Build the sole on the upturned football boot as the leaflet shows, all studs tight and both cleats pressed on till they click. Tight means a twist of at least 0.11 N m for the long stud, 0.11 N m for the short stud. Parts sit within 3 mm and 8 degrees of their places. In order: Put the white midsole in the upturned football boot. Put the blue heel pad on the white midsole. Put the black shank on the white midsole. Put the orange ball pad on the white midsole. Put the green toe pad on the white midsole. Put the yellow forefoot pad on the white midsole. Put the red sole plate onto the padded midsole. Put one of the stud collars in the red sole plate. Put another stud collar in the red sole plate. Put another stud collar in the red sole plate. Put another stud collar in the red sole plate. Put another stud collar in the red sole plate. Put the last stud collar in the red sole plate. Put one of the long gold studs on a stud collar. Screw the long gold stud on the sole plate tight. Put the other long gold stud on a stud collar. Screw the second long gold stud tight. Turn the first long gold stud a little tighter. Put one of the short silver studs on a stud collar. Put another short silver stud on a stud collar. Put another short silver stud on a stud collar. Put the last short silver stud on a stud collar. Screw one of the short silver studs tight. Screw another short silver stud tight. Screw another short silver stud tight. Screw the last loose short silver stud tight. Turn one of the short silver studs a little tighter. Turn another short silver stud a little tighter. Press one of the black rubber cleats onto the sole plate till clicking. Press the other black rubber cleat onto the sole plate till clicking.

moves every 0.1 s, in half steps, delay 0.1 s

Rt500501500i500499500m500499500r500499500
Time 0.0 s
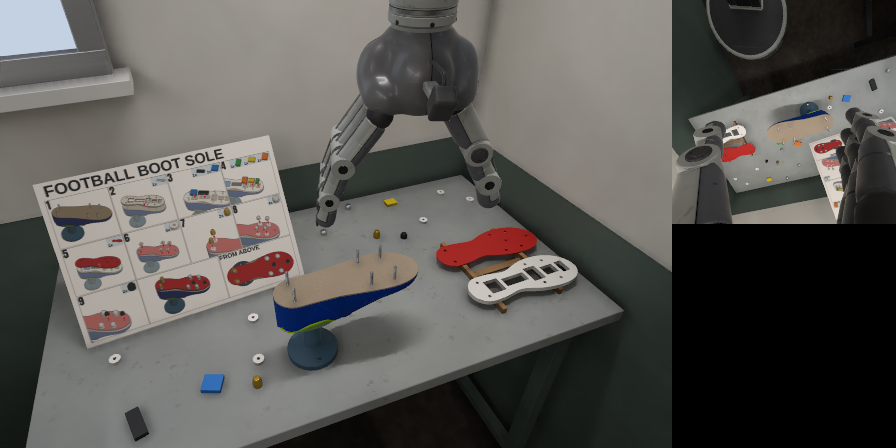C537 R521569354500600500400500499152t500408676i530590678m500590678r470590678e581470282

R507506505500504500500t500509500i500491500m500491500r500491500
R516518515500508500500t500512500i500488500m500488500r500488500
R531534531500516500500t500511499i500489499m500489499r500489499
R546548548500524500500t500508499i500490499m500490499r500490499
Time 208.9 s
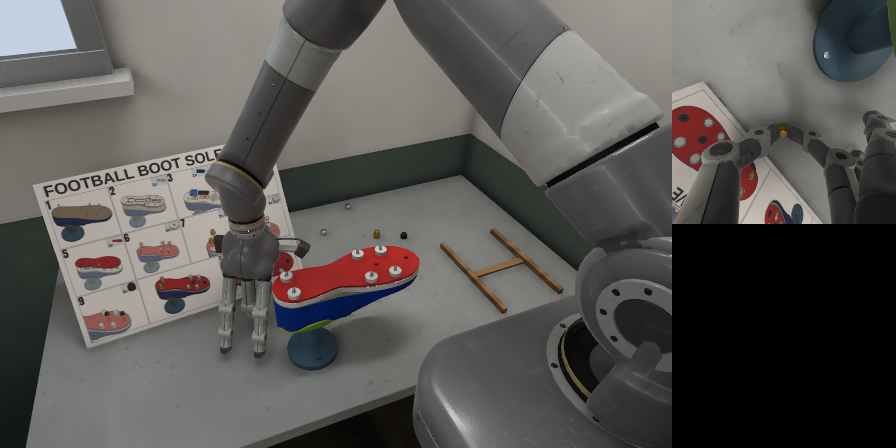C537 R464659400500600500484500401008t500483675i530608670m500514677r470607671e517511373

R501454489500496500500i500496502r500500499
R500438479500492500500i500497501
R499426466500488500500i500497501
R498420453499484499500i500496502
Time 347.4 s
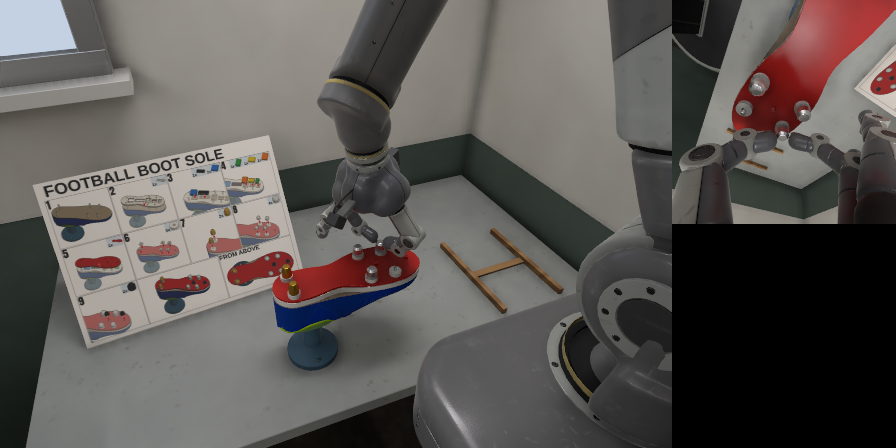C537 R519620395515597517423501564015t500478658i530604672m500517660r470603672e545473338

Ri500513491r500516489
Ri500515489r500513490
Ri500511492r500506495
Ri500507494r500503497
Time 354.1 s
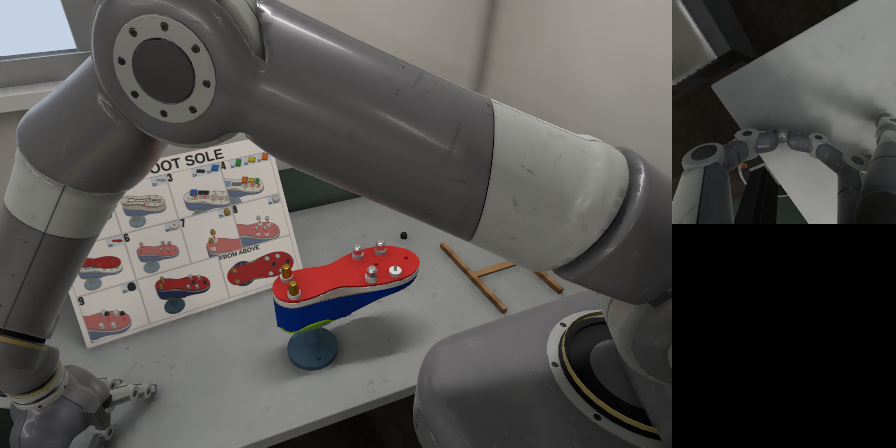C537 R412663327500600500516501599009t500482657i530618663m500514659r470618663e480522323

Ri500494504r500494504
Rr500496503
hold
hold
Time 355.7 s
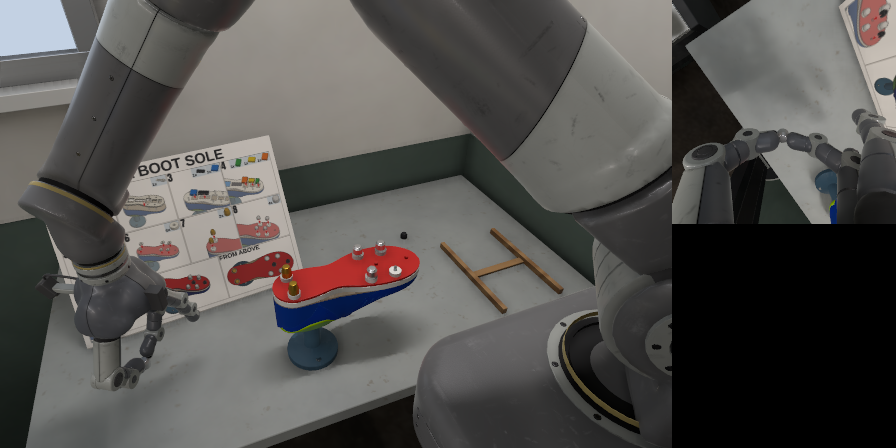C537 R430636350499600500517500599008t500482658i530597675m500513660r470599675e501496335

R558442564
R562444560
R569448556
R575454553
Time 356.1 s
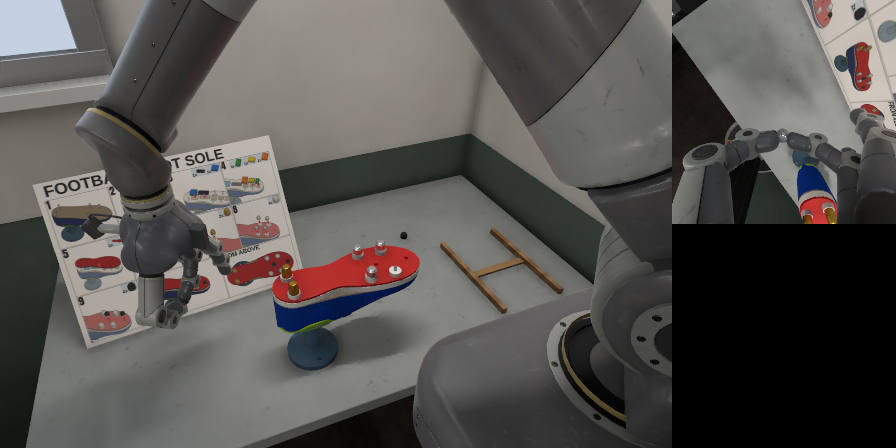C537 R445622366500600500517500599008t500482658i530595676m500513660r470595676e513487338

R581458548
R587462543
R592470533
R594478526
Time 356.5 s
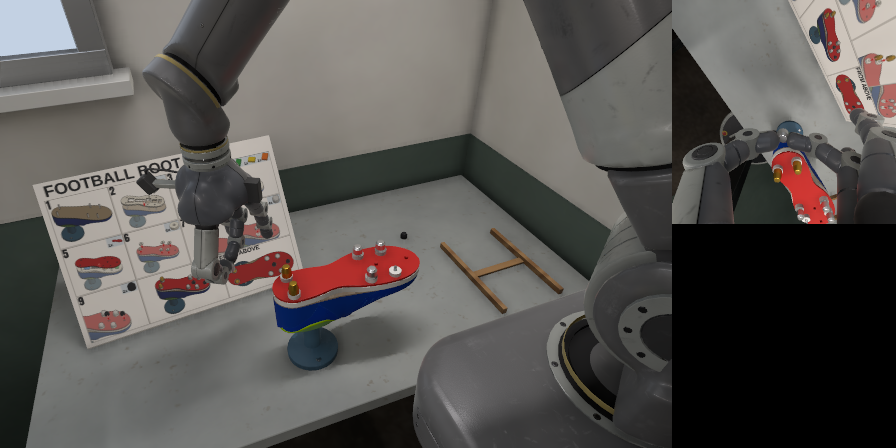C537 R462613377500600500517500599008t500482658i530595676m500513660r470595676e527479338

R597484521
R601488517
R602494508
R600500501500502500500
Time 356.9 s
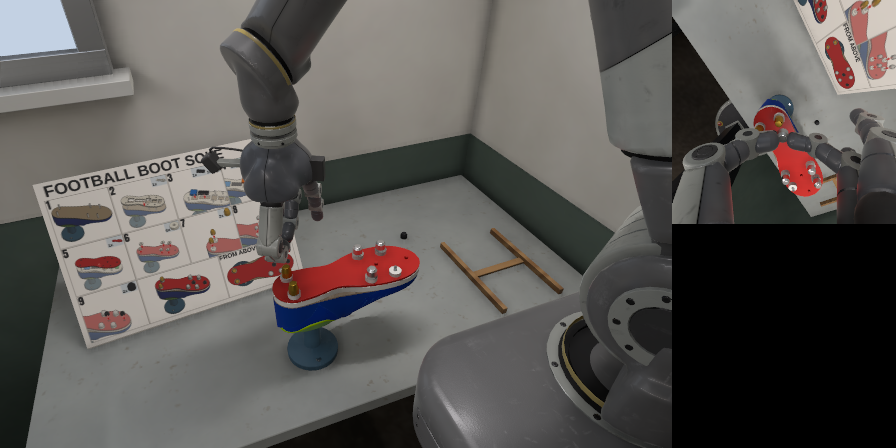C537 R484609382500600500517500599008t500482658i530595676m500513660r470595676e540473335

R599504500
R599506500
R600510501
R598512501
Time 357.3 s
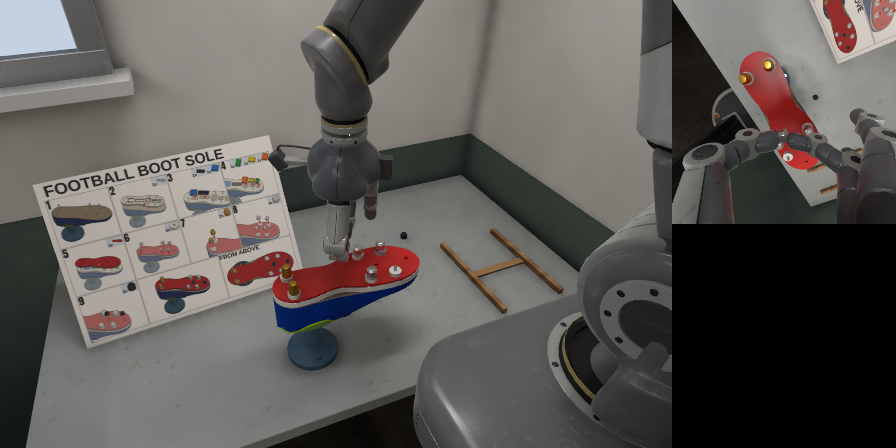C537 R503609382499600500517500598008t500482658i530595676m500513660r470595676e550469329

R582518499
R561522499
R535522500
R514520498
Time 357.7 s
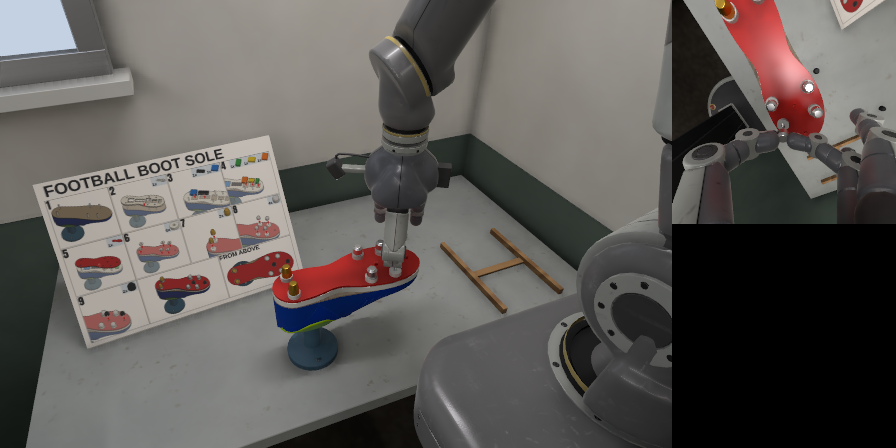C537 R523613382499600500517500598008t500482658i530595676m500513660r470595676e556468328

R504512499
R500504500
hold
hold
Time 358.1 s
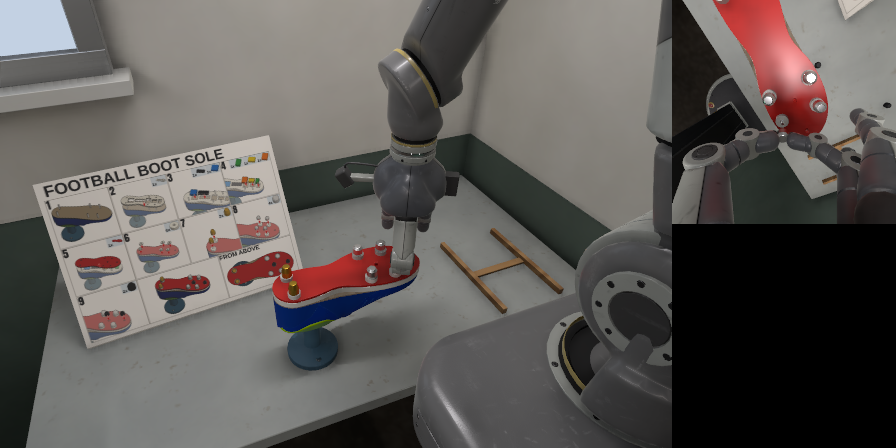C537 R526616382499600500518500598008t500482658i530595676m500513660r470595676e555468329

hold
R497502500
R494504500
R492506500
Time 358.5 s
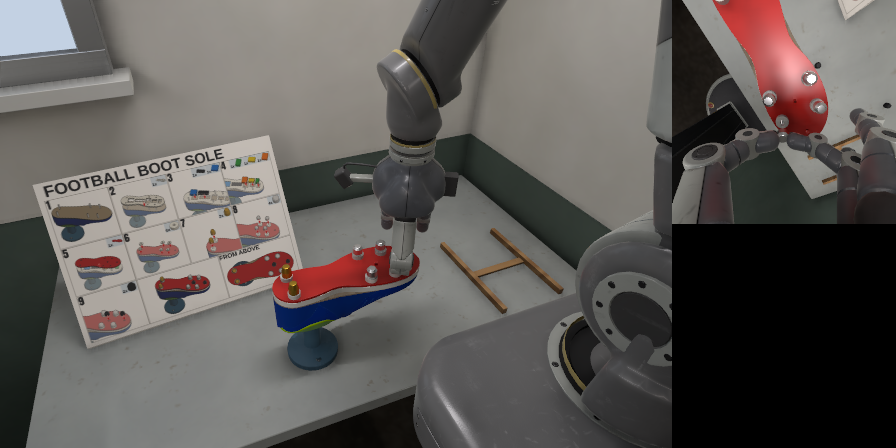C537 R526616382500600500517500598008t500482658i530595676m500513660r470595676e555468330

R492506500
R493506498
R496508498
R497508500
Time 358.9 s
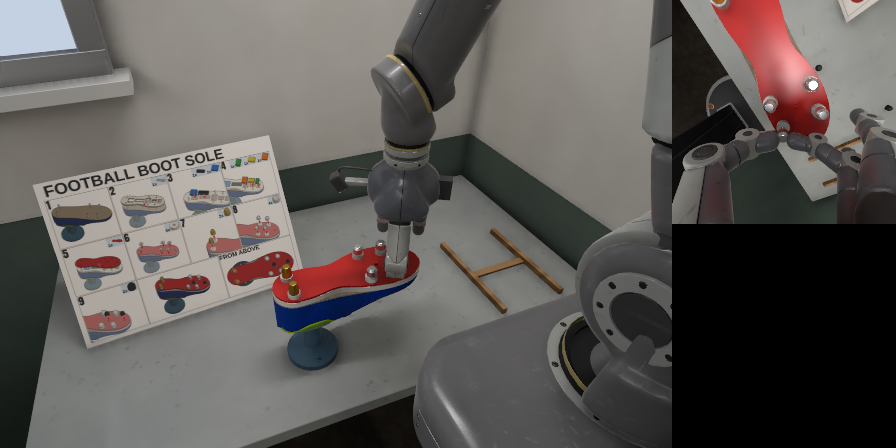C537 R524618382500600500518500598008t500482658i530595676m500513660r470595676e553469331

R500508500
R500508500
R500500500
R500498500
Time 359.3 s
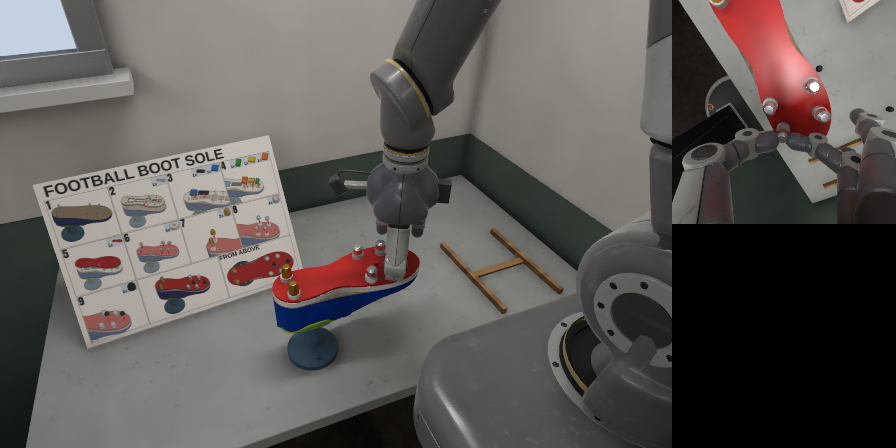C537 R524619382500600500517500598008t500482658i530595676m500513659r470595676e553469332

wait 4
R500500500
hold
R500502503
hold
hold
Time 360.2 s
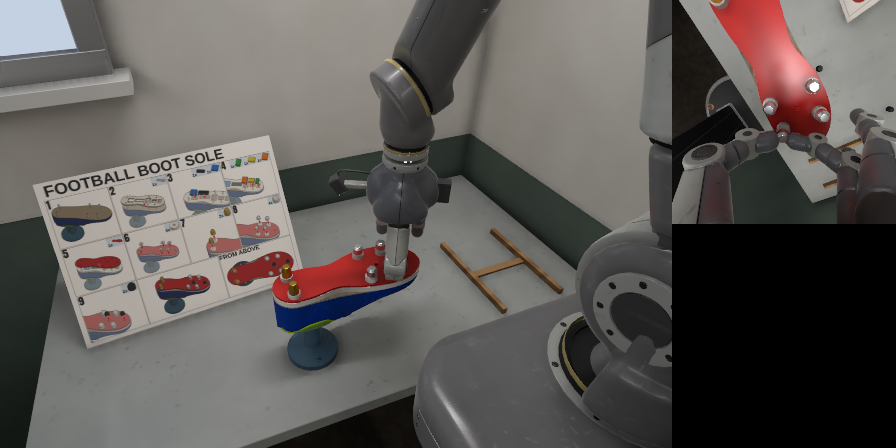C537 R524619382500600500517500598008t500482658i530595676m500513660r470595676e553469332

R500502500
R499502499
R499502499
R500502497
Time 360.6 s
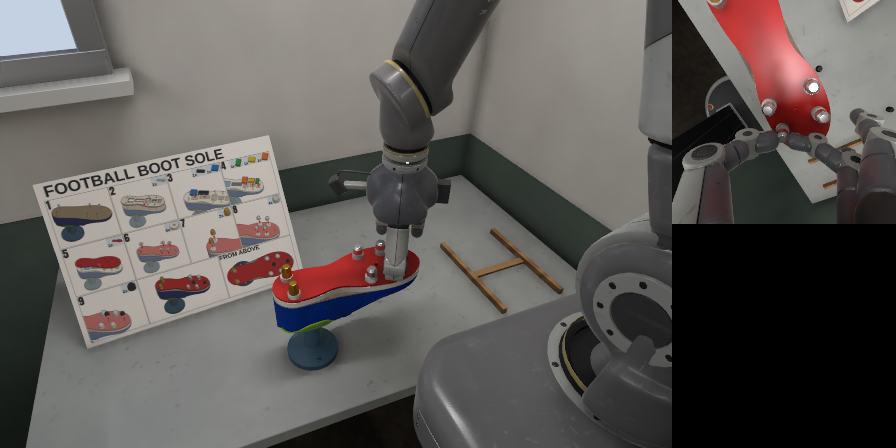C537 R524619382500600500517500598008t500482658i530595676m500513660r470595676e552469333

hold
R503502497
hold
hold
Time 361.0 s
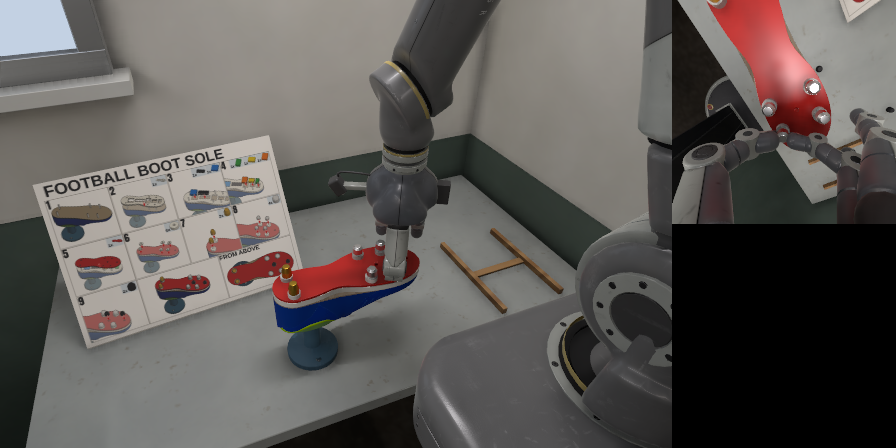C537 R524619382500600500517500598008t500482658i530595676m500513660r470595676e552469333

R503502500
hold
R501502499
hold
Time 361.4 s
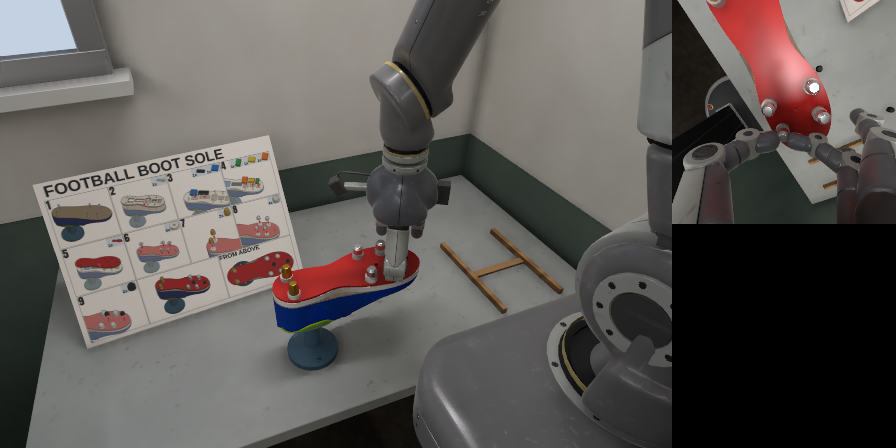C537 R524620382500600500517500598008t500483658i530595676m500514660r470595676e552469333

hold
Rt500503499m500495498
Rt500501500m500499500
Rt500499500m500501500
Rt500497500m500503500
Rt500495500m500504500
Rt500493500i500506497m500508500r500505498
R499500501t500496500i500517491r500515492
Ri500520489m500504500r500517491
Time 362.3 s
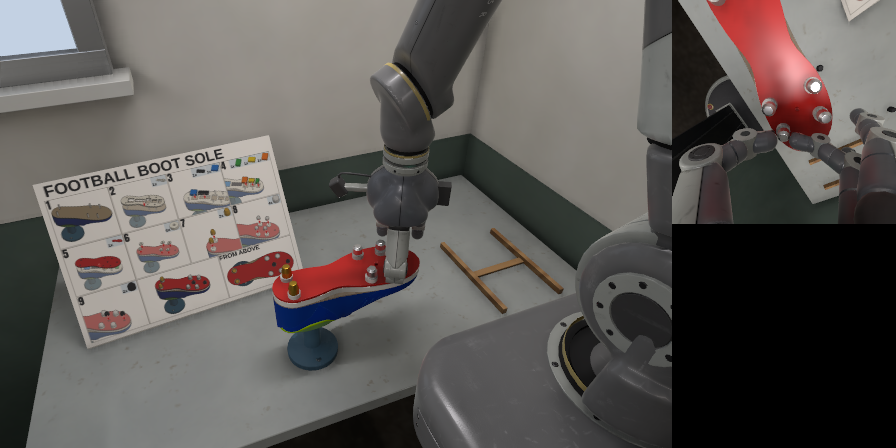C537 R524620382500600500518500598016t500479658i530595676m500518660r470596675e552469333

Ri500519488r500516490
Ri500514490r500515489
Ri500510492r500512491
Rr500508493
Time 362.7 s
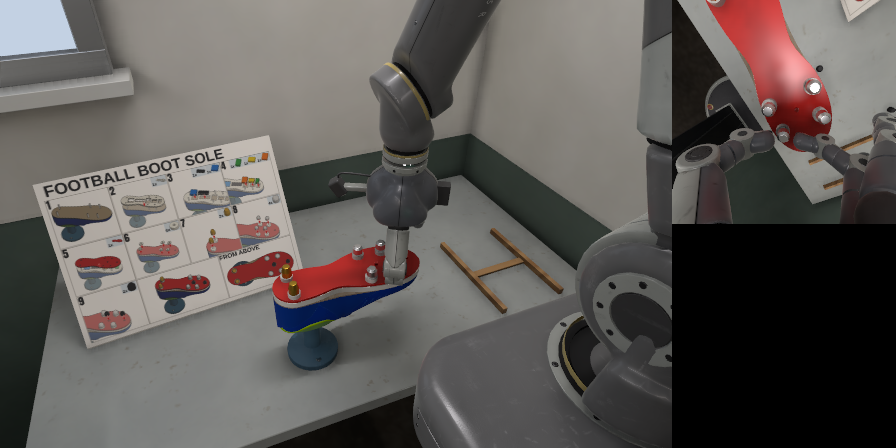C537 R524620382500600500517500598022t500476657i530616664m500522660r470614666e552469333

hold
Rr500502498
Ri500501499
R500496500
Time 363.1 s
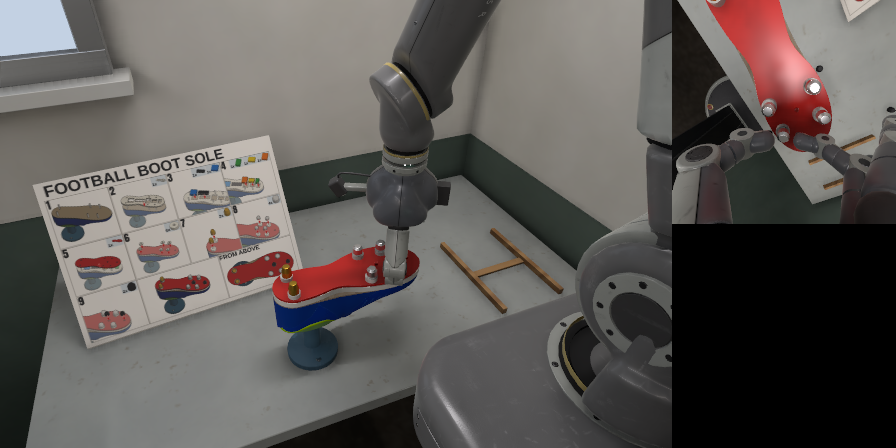C537 R524620382500600500517500598022t500476658i530624658m500522660r470620661e552469333

R501488499r500505496
R501476499
R499464499r500502498
R499460499
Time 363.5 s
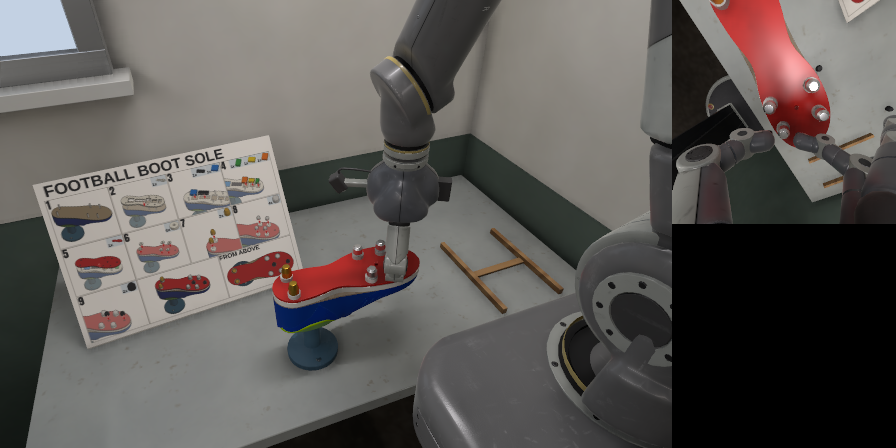C537 R524617382500600500518500598022t500476658i530624657m500522660r470624657e554469331

R500466500
R500476500
hold
R500498500
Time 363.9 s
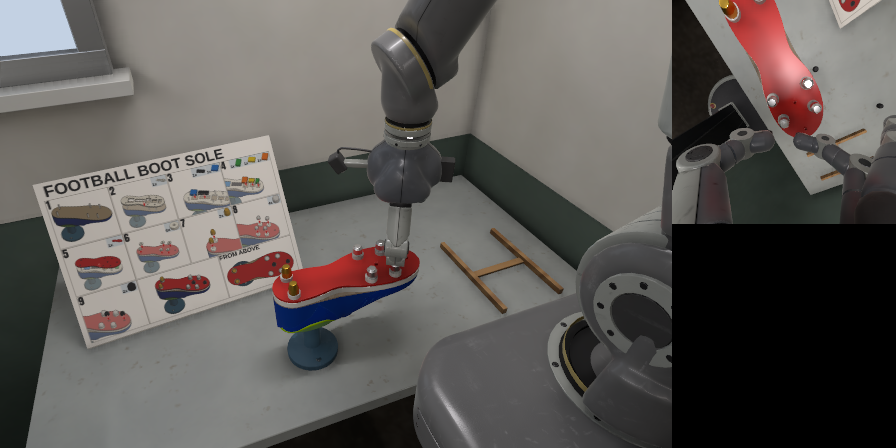C537 R524610381499600500518500598022t500476658i530625657m500522660r470624657e557467324

hold
hold
Rt500498502m500501502
Rt500487512m500513511
Rt500464521m500537519
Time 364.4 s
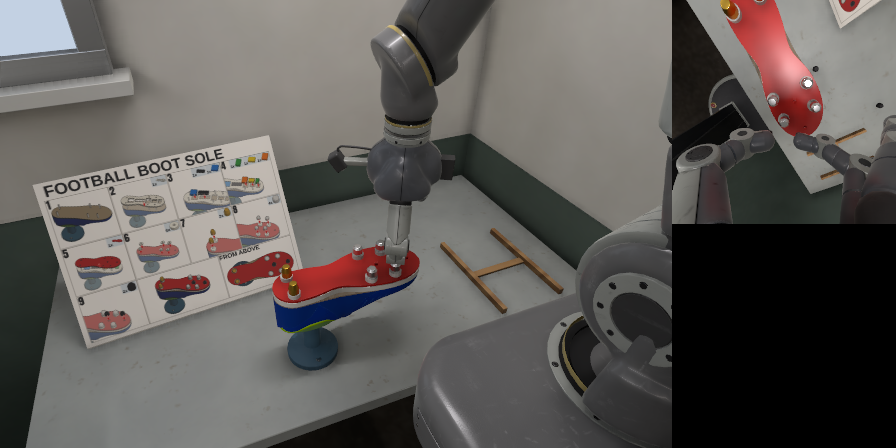C537 R524609381500600500517500598023t500476658i530625657m500522661r470624657e557467324

Rt500445518m500557516
Rt500445507m500553506
Rt500465500m500533499
Rt500482497m500515498
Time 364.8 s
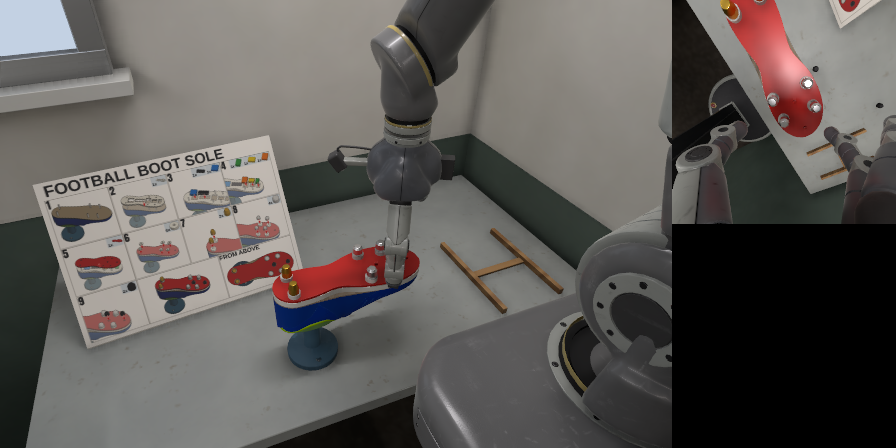C537 R524609381500600500517500598125t500428680i530625657m500576681r470624657e557467324

Rt500491497m500505499
hold
R500502500500496500500t500504499m500493500
R499504499500488500500t500510500m500488500
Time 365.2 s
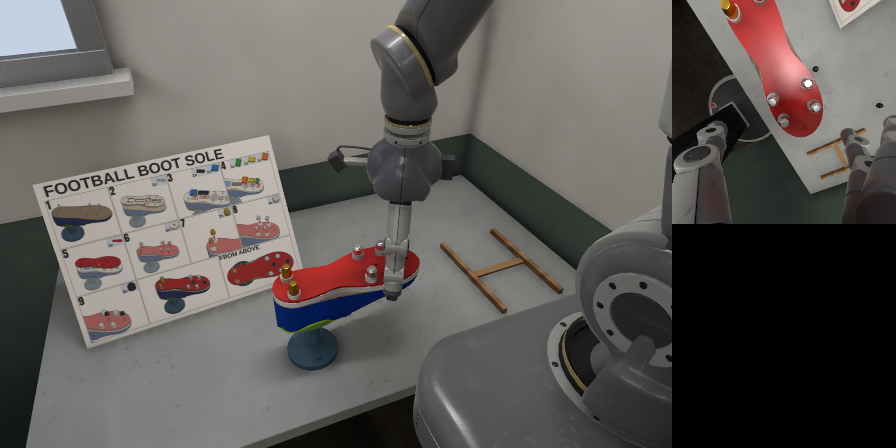C537 R524609381500600500517500598152t500409676i530625657m500590678r470624657e557467324

R499506499500476500500t500511500m500489500
R499504499500458500500t500510499m500490499
R501502499499444499500t500507499m500490499
R503500500499438499500t500506499m500489499
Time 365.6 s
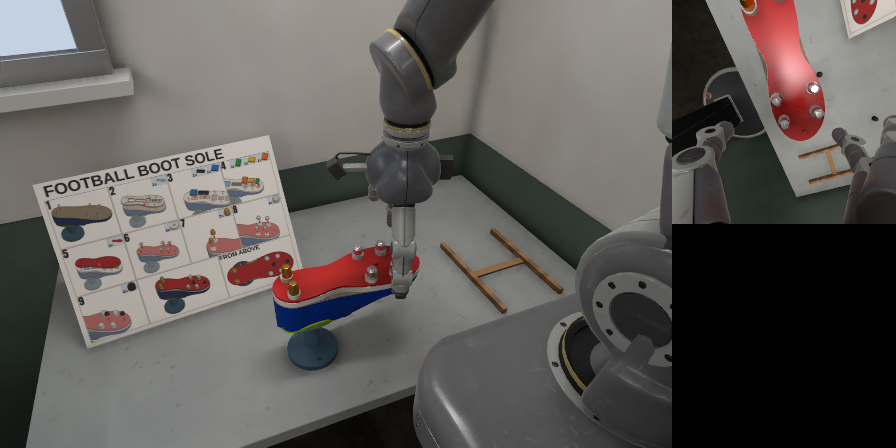C537 R523610381500600500498500600133t500420677i530625657m500577679r470624657e557467325

R501500501500438500500t500506500m500488500
R500502500500436500500t500507500m500487500
R500502500500436500500t500508500m500487500
R500502500500436500500t500509500m500488500
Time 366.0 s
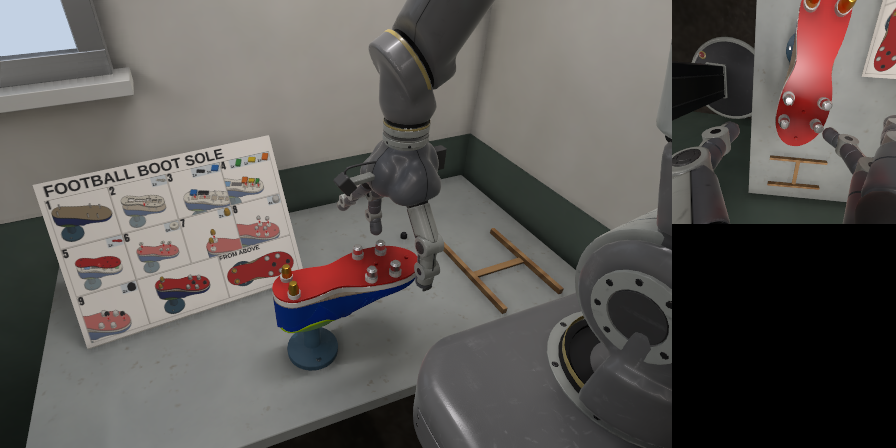C537 R524611381500600500451500587112t500427676i530625657m500562678r470624657e557467326

R501500499500436500500t500509500m500488500
R501500499500436500500t500509500m500488500
R500500500500436500500t500509500m500488500
R500502500500438500500t500510500m500488500
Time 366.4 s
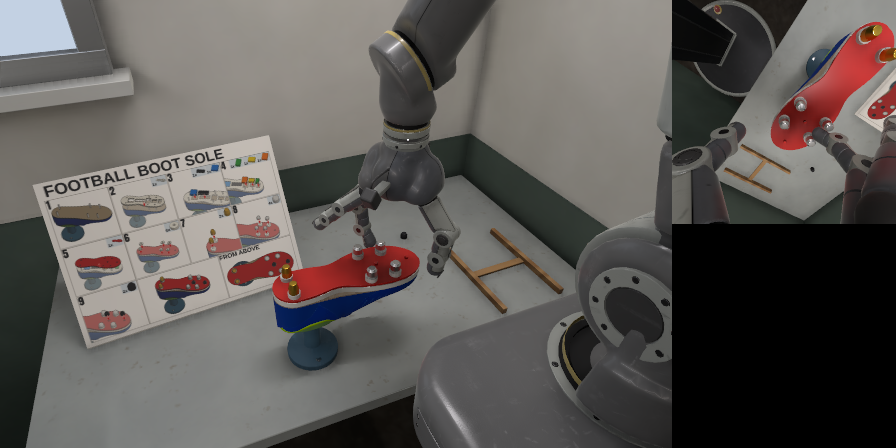C537 R524611381500600500419500559090t500436676i530625657m500549678r470624657e557467326

R500502500500438500500t500510500m500488500
R500502500500436500500t500510500m500488500
R500502500500436500500t500511500m500488500
R500500500500436500500t500511500m500488500
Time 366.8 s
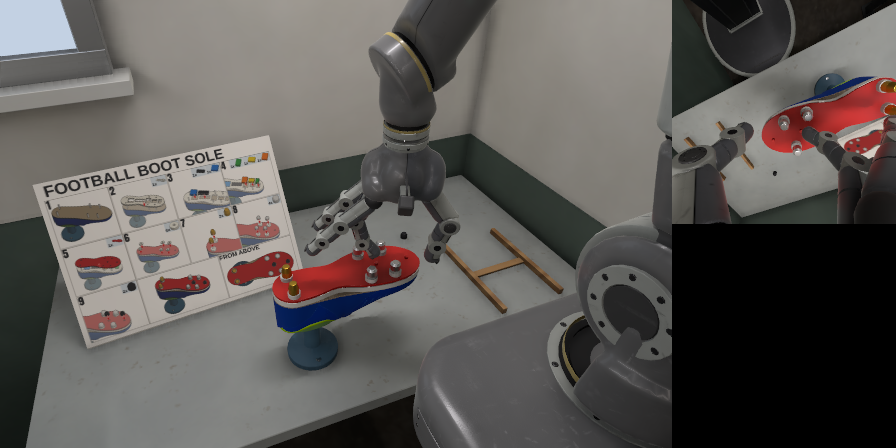C537 R524611381500600500401500513066t500446676i530625657m500535678r470624657e558467326

R500500500500436500500t500512500m500489500
R500500500500436500500t500512500m500495500
R500500500500436500500t500513500m500496500
R500500500500436500500t500513499
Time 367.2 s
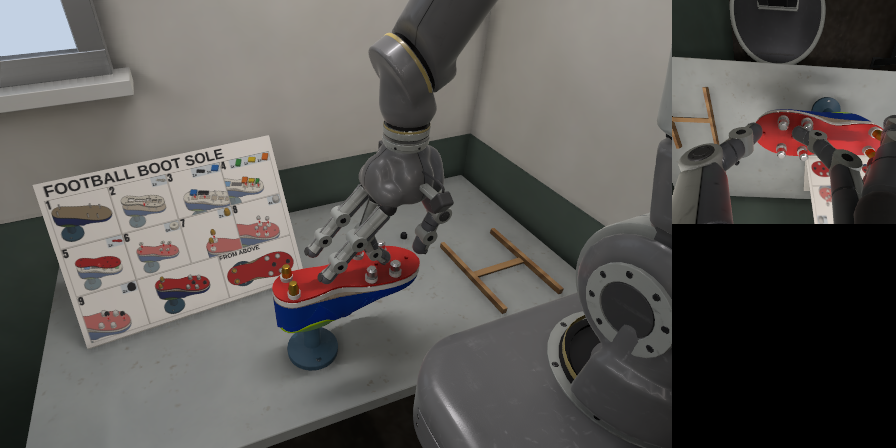C537 R524611381500600500409500458038t500460676i530625657m500521678r470624657e558467327

R500500500500436500500t500513499
R500502500500438500500t500503499m500498499
R500502500500438500500t500507498i500497503m500487496r500497503
R500500500500436500500t500505500i500500499m500500501r500500499
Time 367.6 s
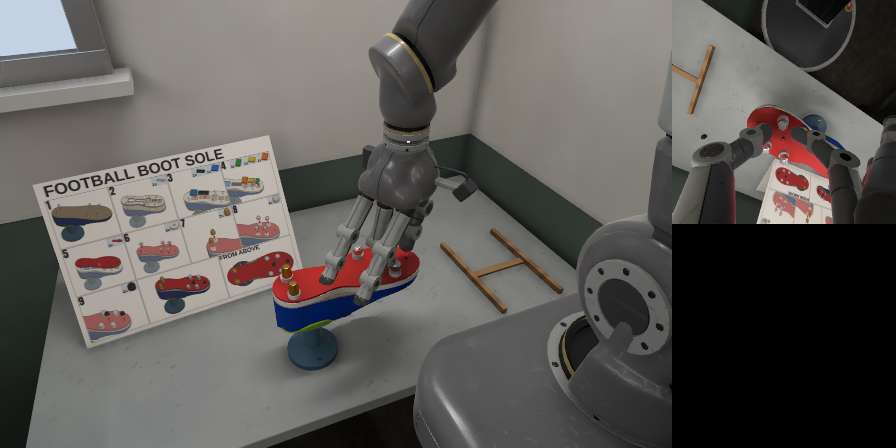C537 R524612381500600500439500420023t500473676i530625657m500519678r470624657e558467327

R500500500500438500500t500504500m500503501
R500500500501446501500t500503501i500501499r500501499
R500500500501458501500t500502499i500503498m500497498
R500500500500472500500t500508497i500500499m500485494r500500499
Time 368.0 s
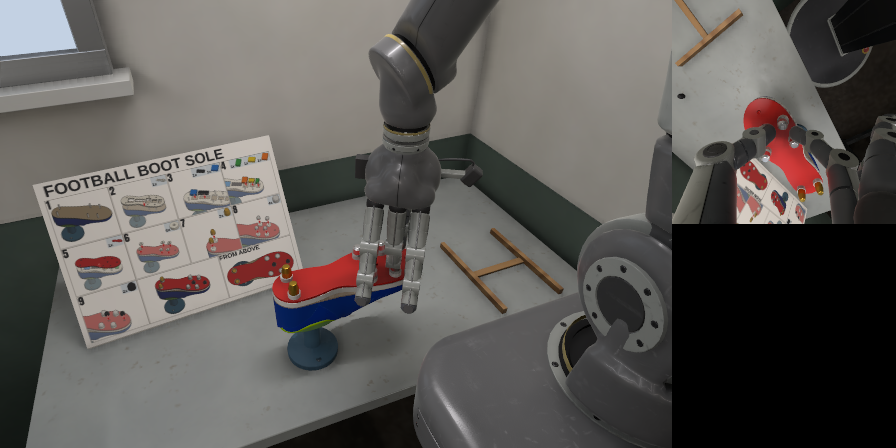C537 R524612381500600500477500403017t500477675i530621660m500517678r470621660e559467327

R499500499500484500500t500500501i500503497m500499500r500503497
Rt500503499i500499501m500497499r500501499
Rt500498502i500503498m500510504r500505496
Rm500507502
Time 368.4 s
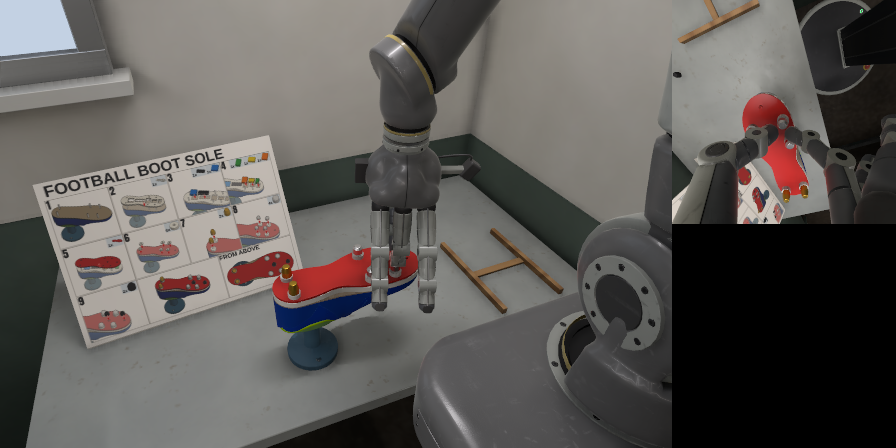C537 R523612381499600501496500400009t500480675i530623658m500512676r470619662e559467327

Rr500505496
R500504500
R501516501
R503524500
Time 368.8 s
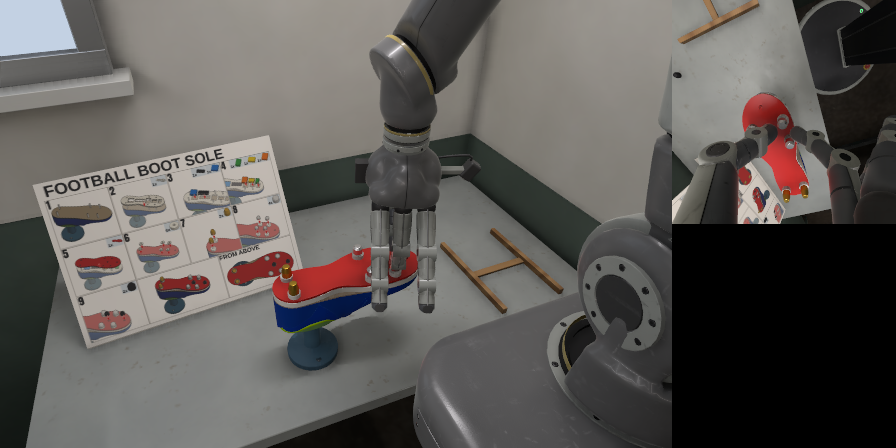C537 R523612381499600501496501400017t500479676i530625657m500519678r470624658e559467328

R501520501r500502498
R500514500
R500506500
hold
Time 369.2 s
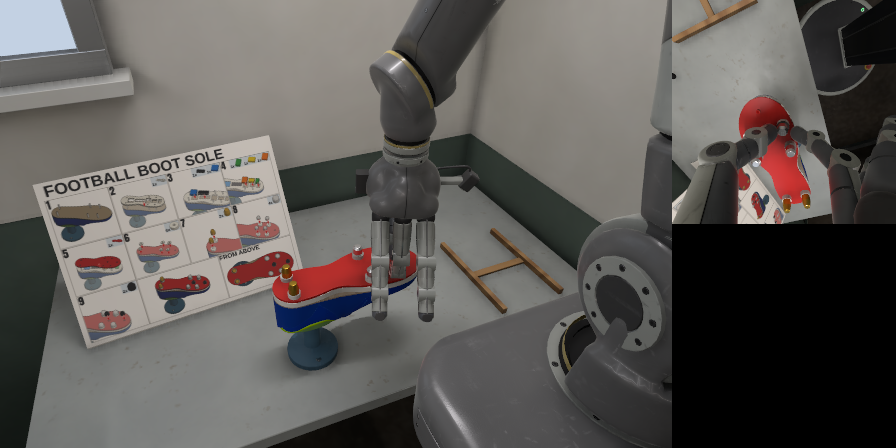C537 R524616381499600500496500400017t500479676i530625657m500519678r470623659e558468332

Rr500503497
hold
Rm500495500r500502498
hold
hold
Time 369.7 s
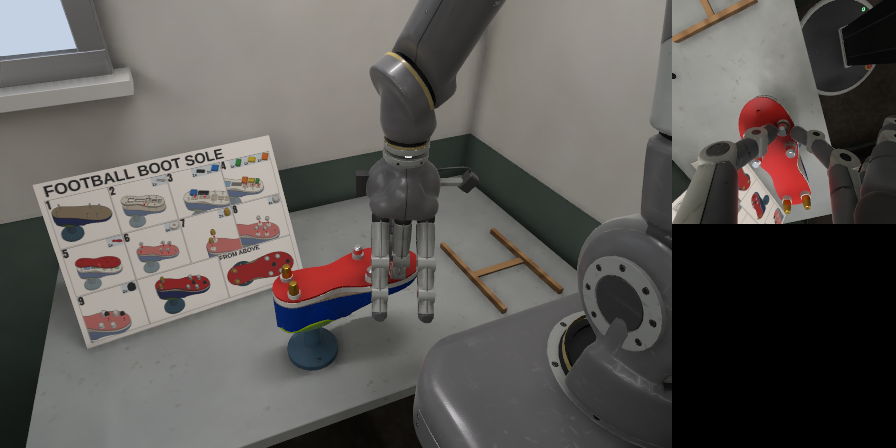C537 R524616381499600501496501400017t500479676i530625657m500519678r470622659e558468332

Rm500495500
Rt500503499m500496499
R501500501500502500500t500507498i500497503m500491497r500499500
R501500501500510500500t500510496i500492506m500487493r500495504
R500500500500522500500i500491508m500486493r500493506
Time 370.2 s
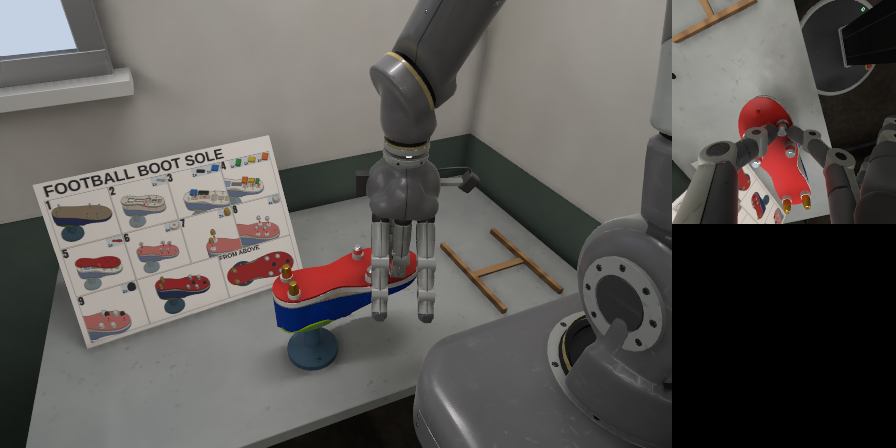C537 R524616381499600501495501400012t500479676i530624657m500514678r470621660e558468332

R500500500500542500500t500510497i500492506m500485494r500494505
R500502500500570500500i500492506m500486495r500495503
R500502500500588500500i500492506r500496503
R501502501499596499500i500492505m500486494r500498501
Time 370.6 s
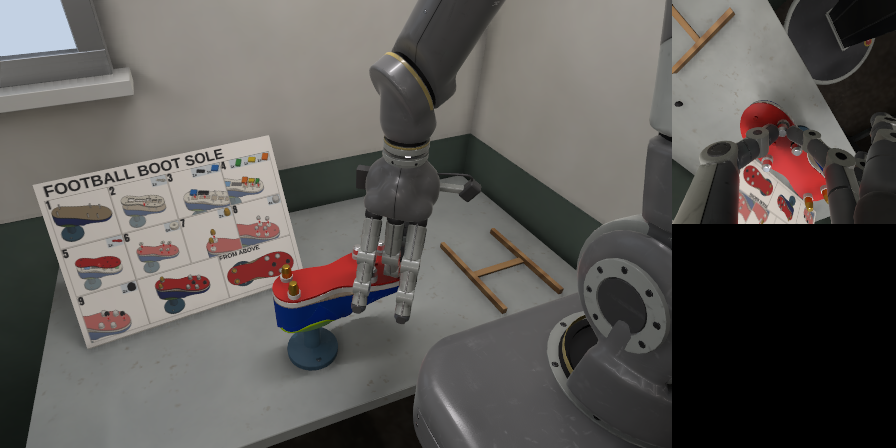C537 R524616381499600501463501407009t500481675i530614666m500514678r470611668e557468331

R501502501500598500500i500492505r500501499
R501502501500596500500
R500502500499596501500t500508497i500494503r500497502
R500502500499598501500r500495503
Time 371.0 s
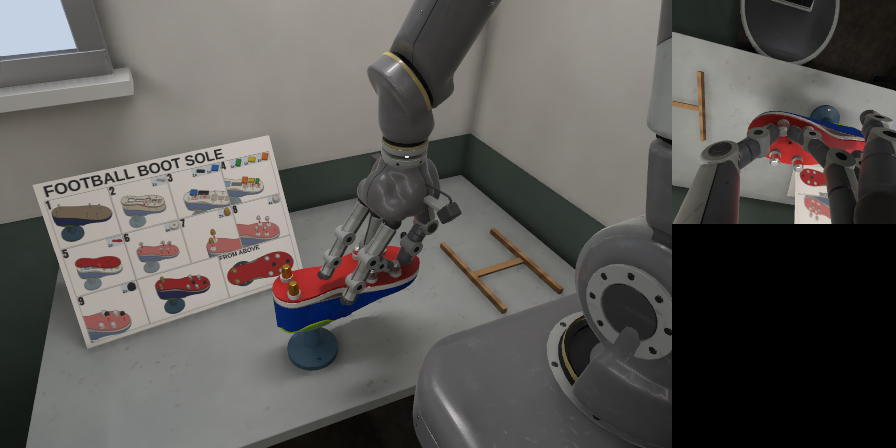C537 R523616381500600501410501456009t500482675i530605672m500514678r470608670e556468331

R501502501500600500500
R501502501500600500500i500496502m500485494r500498501
R500502500500600500500i500496502r500498501
R501502499500602500500
